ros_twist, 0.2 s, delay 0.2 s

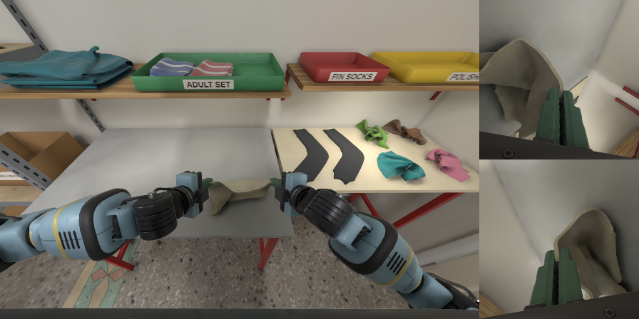R 509 -113 874, 77 31 -56, -58 0 -81, 3. L 503 101 882, 78 -31 -55, 58 0 82, 3. Base. Head 0 46. Camera 200 0 1299, 70 0 -72, 0 -100 0

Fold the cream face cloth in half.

right_twist: {linear: {x: 0.054, y: -0.006, z: 0.113}, angular: {x: 0.03, y: 0.03, z: 0.01}}
right_gripper: {position: 0.000}
left_twist: {linear: {x: 0.067, y: 0.005, z: 0.107}, angular: {x: 0.00, y: 0.04, z: 0.00}}
left_gripper: {position: 0.002}
cmd_vel: {linear: {x: 0.000, y: 0.000}, angular: {z: 0.00}}
head: {pan: 0.00, tilt: 0.00}
